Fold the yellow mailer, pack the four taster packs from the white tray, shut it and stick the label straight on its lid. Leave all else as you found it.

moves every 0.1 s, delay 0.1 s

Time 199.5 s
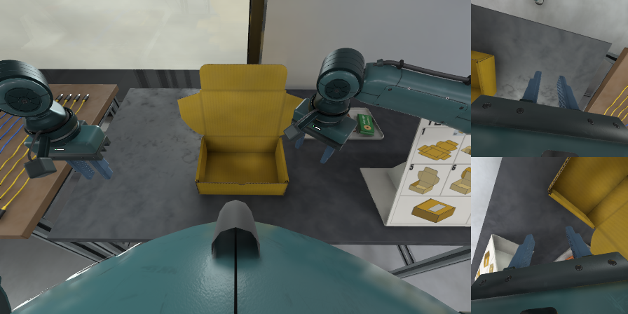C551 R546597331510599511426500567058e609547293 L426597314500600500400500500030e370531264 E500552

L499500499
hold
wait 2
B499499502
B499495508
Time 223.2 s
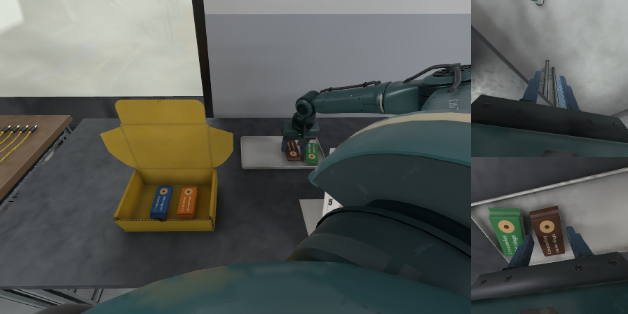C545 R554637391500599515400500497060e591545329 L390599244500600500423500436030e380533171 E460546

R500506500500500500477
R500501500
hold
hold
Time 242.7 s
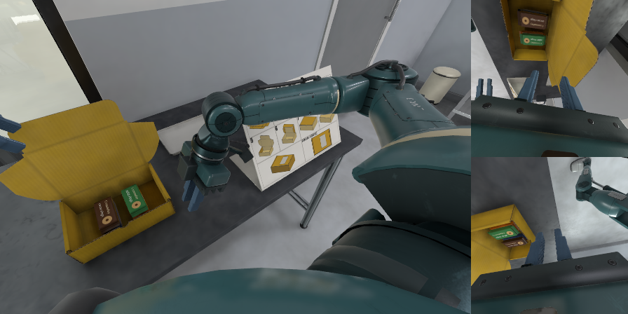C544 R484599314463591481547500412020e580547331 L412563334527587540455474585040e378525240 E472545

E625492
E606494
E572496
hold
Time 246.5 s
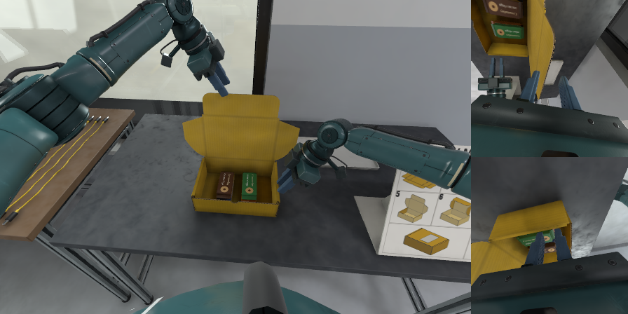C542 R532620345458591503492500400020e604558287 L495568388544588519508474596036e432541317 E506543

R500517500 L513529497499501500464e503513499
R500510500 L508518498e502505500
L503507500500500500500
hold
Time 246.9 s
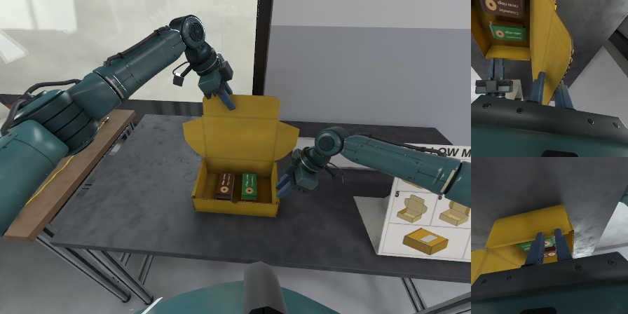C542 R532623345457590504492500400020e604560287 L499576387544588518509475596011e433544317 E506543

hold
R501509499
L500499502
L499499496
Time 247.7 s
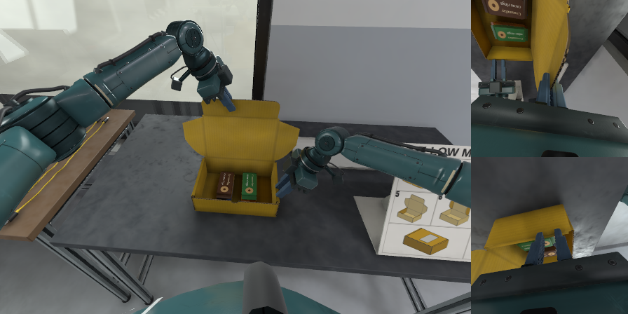C542 R532623345457590504491500400020e604560287 L498577382545585528508465593002e424548315 E506543

L499505497520500499500
L498505497520500499500
L498506497520500499500
L498506498520500499500
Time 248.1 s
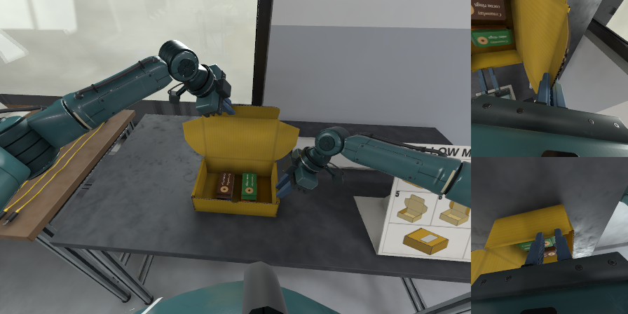C542 R532623345457590504492500400020e604560287 L498578380547573550507441580002e413554310 E506543

L499507499520500499500
L499507499519500499500
L499507499519500499500
L499508499519500499500
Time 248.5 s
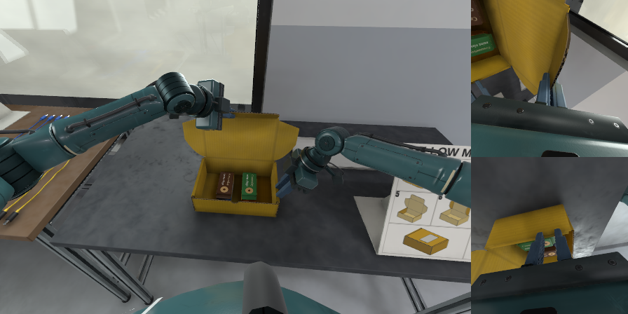C542 R532623345457590504491500400020e604560287 L498579379549555568505421560002e407560305 E506543

L499508499519500499500
L499508499519500499500
L499508500518500499500
L499508500519500499500
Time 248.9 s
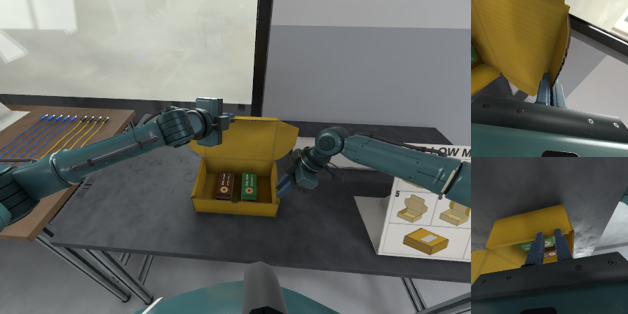C542 R532623346457590504491500400020e604560287 L498581377550532581503407536002e405571299 E506543

L499508501519500499500
L499508501519500499500
L500508501518500499500
L500507501518500499500
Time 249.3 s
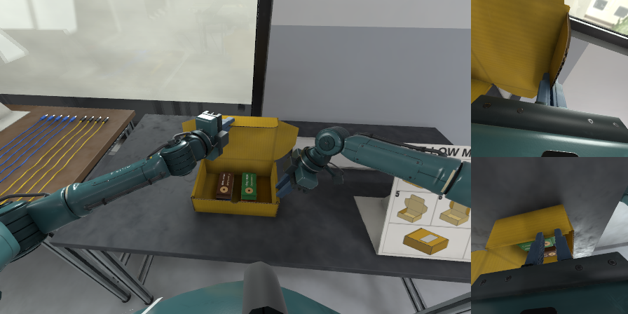C542 R532623345457590504491500400020e604560287 L498583377550507586501400508002e407585290 E506543

L499509501517499499515
L498514497510499499514e512526477
L497521493503499500522e506517481
L497522497
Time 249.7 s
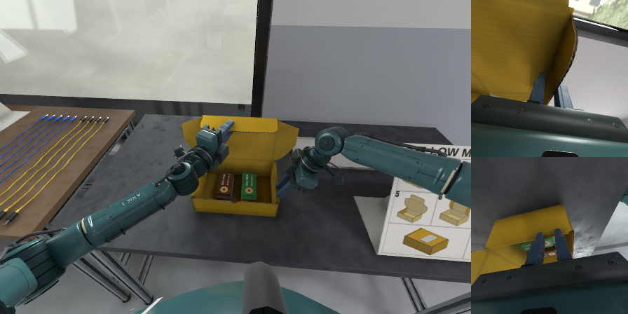C542 R532623346457590504491500400020e604560287 L498587375550492586499400491022e412597281 E506543

L498526503499500500523
L499528509
L499527511
L499523513
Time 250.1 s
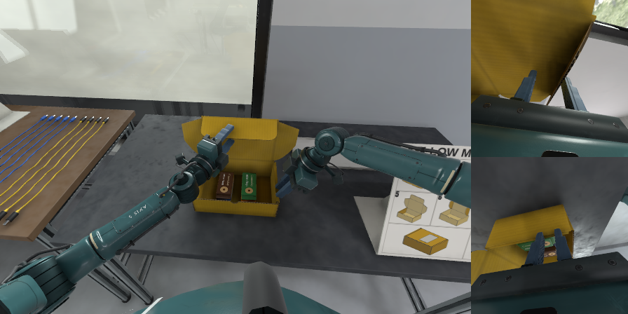C542 R532623346457590504491500400020e604560287 L498595377551491586499400490046e418602277 E506543

L499518510
L499509494
L498502476
L497497466
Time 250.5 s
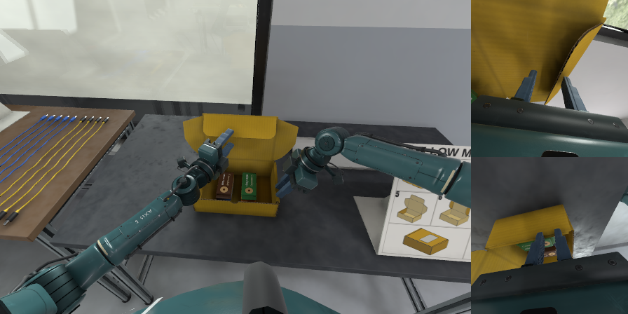C542 R532623346457590504491500400020e604560287 L497598374550492586499400491046e418604273 E506543

R502506499500500498515 L495495468497499500489
R510491498500501498500 L485496481490499500500e460474509
R520474498501502499500 L474497495482499501500
R524457504503503500500 L466496503476498501500
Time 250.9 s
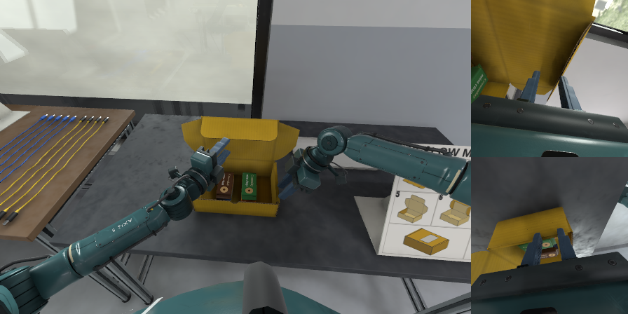C542 R536619345458591505490501401035e607557285 L491596365549503587499400504035e403594275 E506543

R526452511503504499500e516475492 L463495503473498501500
R524452519503504499500e509476497 L462496503472498501500
R522455528503503499500e501479503 L462494504471498501500
R520460533502503499500e493484509 L464493505472499500500
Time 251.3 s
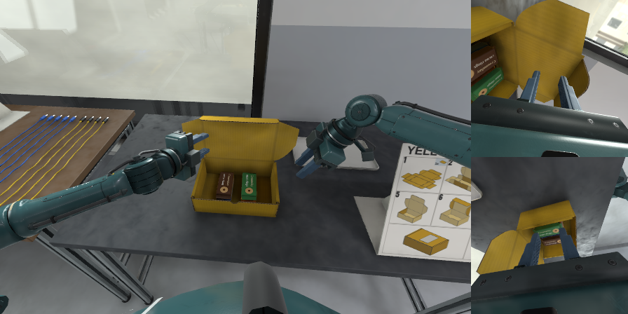C542 R546599352459591512485506401035e611548284 L476594367546537581500409542035e388570283 E506543

R516464538502503500500e486484515 L467491507473499500500
R513468540503503500500 L470490510474498500500
R508476544503503499500 L473488512474498500500
R502485550503504499500 L474487513473498500500
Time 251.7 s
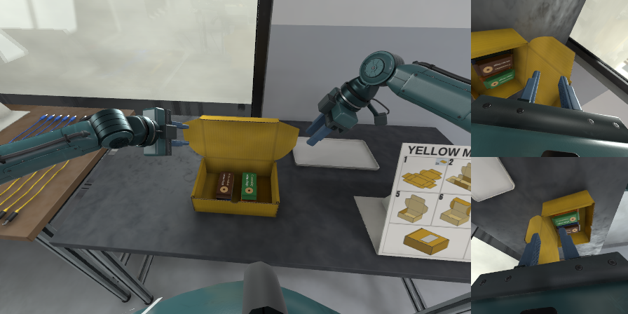C542 R552585369460590516481509402035e603542291 L462589372543564563499430572035e383554287 E506543

R497494546503503499500 L477487516472499499500
R497499527 L484489522471499499500
L493491526472499500500
R501501501 L502494525476499500500
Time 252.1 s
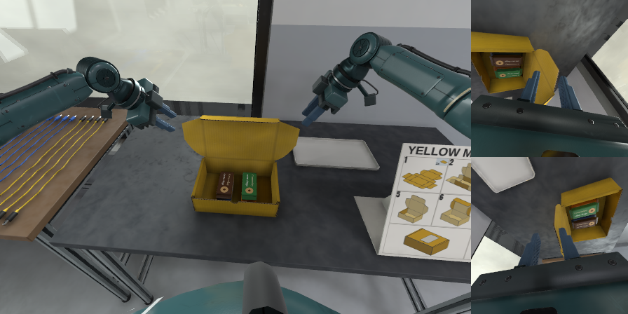C542 R551584381461590519478511403035e592541298 L455585380542584534497464593035e394548298 E506543

R501501500500501500500 L506498523480498500500
L507501520482498501500
L505501513489499501500
L502501505496499500500
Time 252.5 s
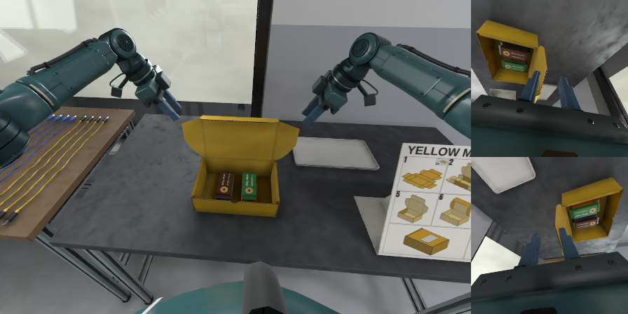C542 R551584381461590519478511403035e592541297 L458584388542590512496489599035e412544311 E506543

hold
hold
hold
hold
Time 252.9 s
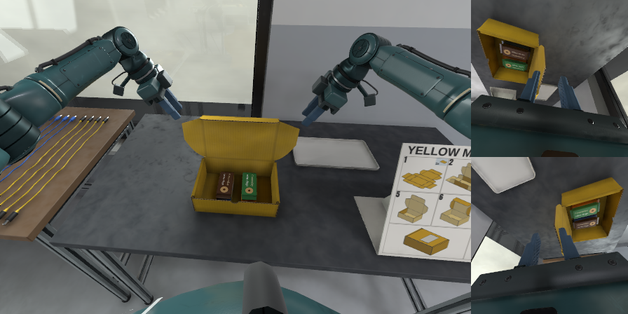C542 R551584381461590519478511403035e592541298 L457584389542590512495489599035e412544311 E506543

hold
L500500501
hold
hold
L500500500
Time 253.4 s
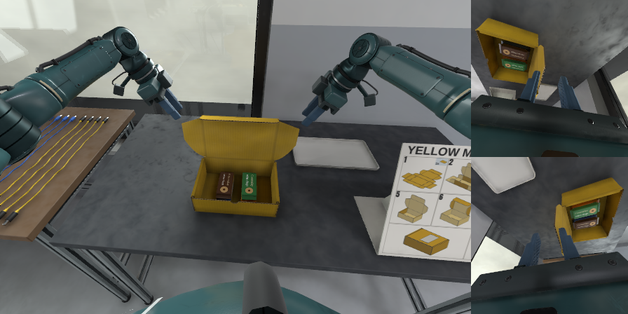C542 R551584381461590519478511403035e592541298 L457584389542590512495489599035e413544311 E506543

hold
R498505499500500500495 L502505499500500500495
R493514498501499500500 L505514497501500500500
R488522497502499500500 L508522495
R486525497e502511497 L509525494501499500500
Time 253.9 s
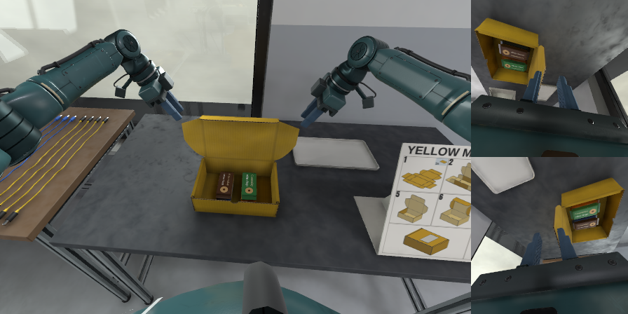C542 R549587380461590520478512403030e593544297 L459588388542590513495488599030e412547310 E506543

R489520497501500500470e501506499 L507520495501499500470
R494510498 L504510497
L501503499
hold
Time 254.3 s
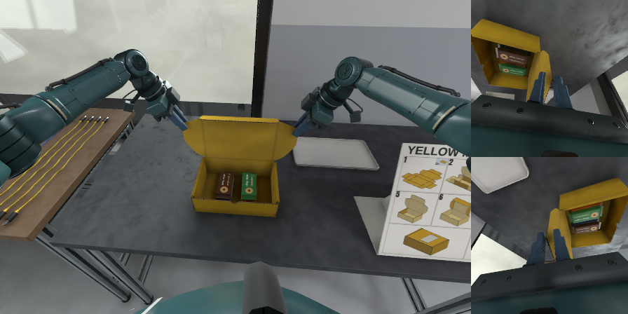C542 R545594379461590521478513403008e593545297 L461595386542590514494487599007e410550309 E506543

hold
hold
hold
hold
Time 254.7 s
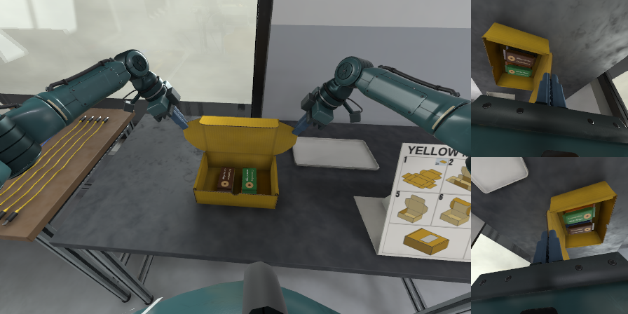C542 R545594379461590520479513403002e593545297 L461595386542590514494487599002e410550309 E506543

R500500496501504500500 L499500497500496500500
R498500487501511501500 L499500487500489499500
R497500480501516502500 L499500480500483498500e470501483
R496501479501518502500 L500501479500481498500e472499483
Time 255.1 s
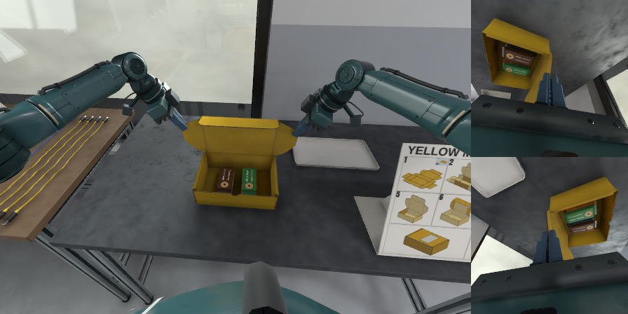C542 R544594375463589526466513407002e599545293 L461595382541589520481487597002e403551305 E506543

R496501483500518503500 L502501483499481498500
R495502486500518503500 L503502485499481498500
R494502488500519503500 L503502487499481498500
R494502488500519503500 L503503487499481497500
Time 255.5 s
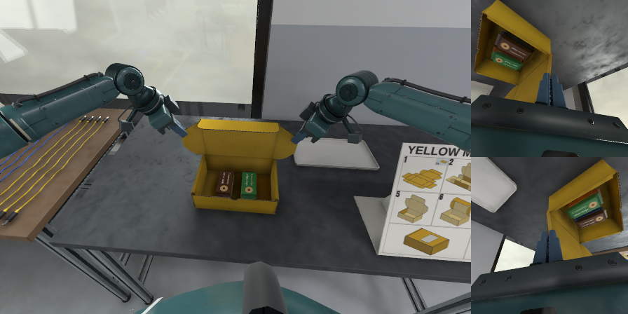C542 R542594368468588536442512420002e606545289 L462595375538587531455488589002e395550299 E506543

R494502488500518503500 L504503488499481497500
R494503489500518503500 L505503489499482498500
R493503491500519503500 L505503490499482498500
R492502493501519503500e498496502 L506503491499481497500
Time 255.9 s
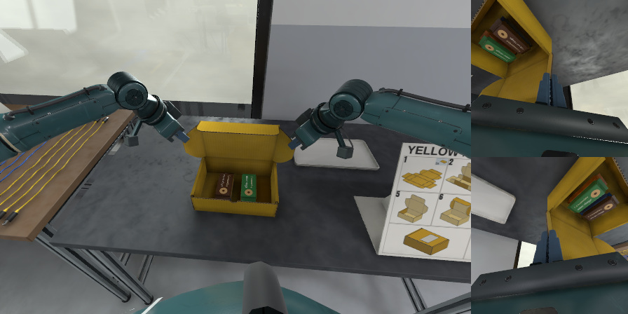C542 R540595364476586544422510438002e607545287 L464596371532586540433490574002e393551297 E506543

R492502494500519503500e495498504 L506502493499481497500
R492501496500518503500e494499505 L507502494498481498500
R492501497500519503500 L507502495499481498500
R492501497500518503500 L507502495499481497500
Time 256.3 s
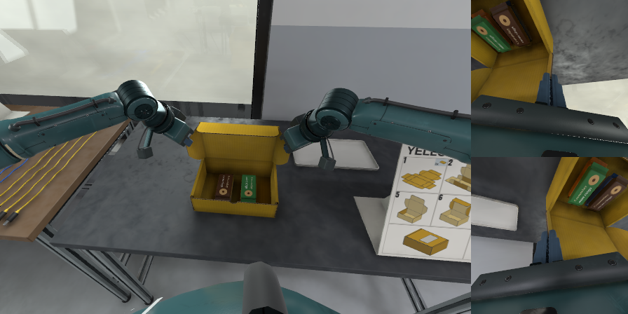C542 R537596362485585550408507461002e605544289 L467596368523585548415493552002e394552298 E506543

R491501498500518503500 L508502496498482497500
R491501498500518503500 L508502497499482497500
R491501499500519503500 L509502497499481498500
R491501499500519503500 L509502498499481497500e516501511
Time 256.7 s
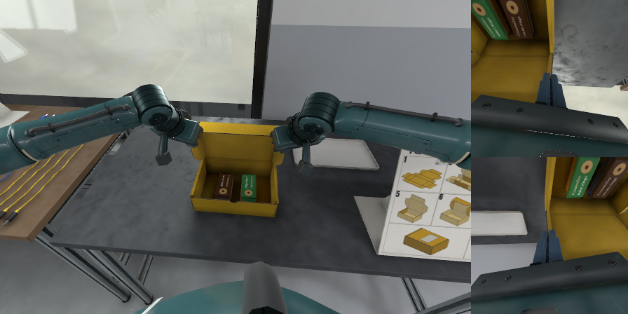C542 R533596361496585553401503487002e600545293 L470596367512584552404497528002e398554301 E506543

R491501500500519503500 L509502499499482497500
R491501501500518503500 L509502499499482497500
R493503497503515502500 L507505496502485497500
R496509490510508501500 L503510490510492498500
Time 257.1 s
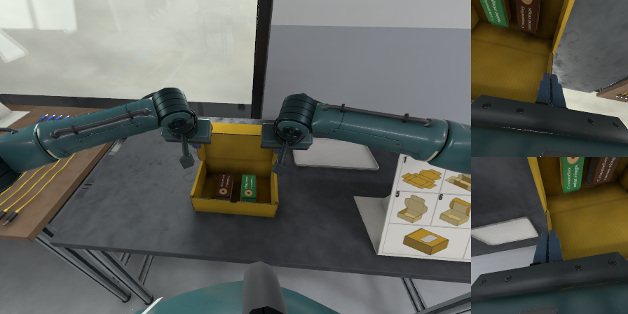C542 R530596360507584554401500513002e593547297 L474597366502583555400501503002e404555305 E506543

R498513483516502499500e508511494 L499515484516498499500
R498515481517500499500e509513493 L498517482517500499500
R498517482517500499500e505517494 L498518483517500499500
R499518483518500499500e502521494 L498520484518500499500
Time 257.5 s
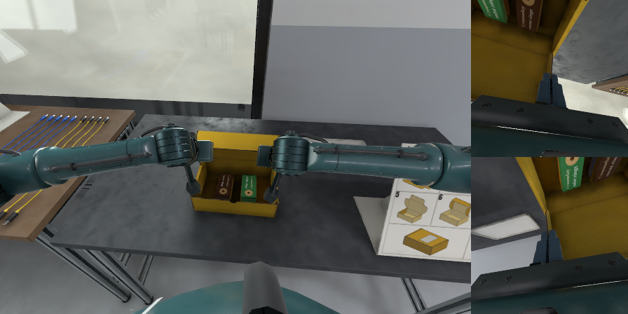C542 R529602354509566574401498514002e596553294 L474602359503566575400503502002e399562299 E506543

R499519485518500499500e500523494 L498521485518500499500
R499520486517500499500e497525494 L498521487518500499500
R499521487517500499500e495526494 L498522488518499499500
R499521488517499500500e493525494 L498522489518499499500
